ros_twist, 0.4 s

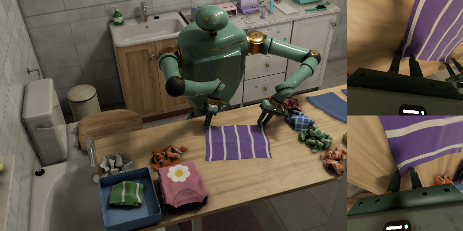R 353 -125 28, 27 -34 -90, 93 -16 34, 26. L 425 155 27, -7 -45 -89, -7 -89 46, 24. Base. Camera 1736 -584 1243, -77 16 -62, 26 96 -7

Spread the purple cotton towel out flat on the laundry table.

right_twist: {linear: {x: -0.009, y: -0.005, z: 0.049}, angular: {x: 0.17, y: 0.24, z: 0.09}}
right_gripper: {position: 0.026}
left_twist: {linear: {x: 0.004, y: 0.034, z: 0.042}, angular: {x: 0.35, y: -0.04, z: 0.02}}
left_gripper: {position: 0.024}
cmd_vel: {linear: {x: 0.000, y: 0.000}, angular: {z: 0.000}}
